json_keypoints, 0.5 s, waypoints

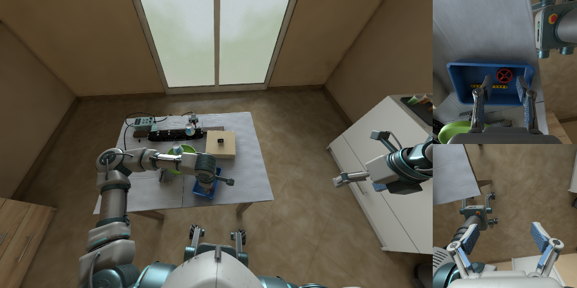R 363 -377 294, 0 0 -100, 0 -100 0, 96. L 398 60 41, 0 0 -100, -98 20 0, 47. Base. Head 6 57. Camera 199 4 714, 53 5 -84, 10 -100 0
{"right": {"points": [362.8, -376.7, 413.7, 362.5, -318.5, 293.8, 362.5, -434.5, 293.7]}, "left": {"points": [397.5, 60.1, 160.5, 364.9, 66.9, 40.5, 430.4, 53.5, 40.5]}, "base": [0.0, 0.0, 0.000], "head": [0.098, 1.001]}

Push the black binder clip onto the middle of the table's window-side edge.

{"right": {"points": [362.5, -376.8, 413.8, 362.3, -318.8, 293.8, 362.3, -434.8, 293.7]}, "left": {"points": [454.7, 51.0, 251.4, 421.7, 54.9, 131.3, 488.1, 47.2, 131.5]}, "base": [0.0, -0.2, 0.000]}
